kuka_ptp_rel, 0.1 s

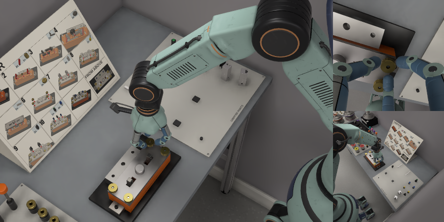R joints -20 28 102 -4 42 124, 459 169 81, 1 0 -100, -20 -98 0, 28, tips 0 -22 147, 19 11 147, -19 11 146. Torso joints 287. Base. Camera 47 704 1153, 32 -49 -81, -83 -56 0

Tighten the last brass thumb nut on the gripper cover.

PTP_REL {A1 0.01, A2 0.01, A3 0.04, A4 -0.15, A5 -0.15, A6 -11.89}
GRIP(28.2)
